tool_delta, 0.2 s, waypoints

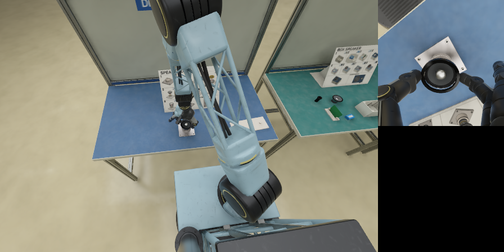R -20 830 533, 3 100 1, -88 2 47, 72, tips 0 -50 176, 30 106 172, 0 45 176, -30 110 169. Base. Camera 917, 0 85 52, 100 0 0

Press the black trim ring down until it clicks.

R500500502501499500485t500505500i500500500m500492499r500498501 B500500500
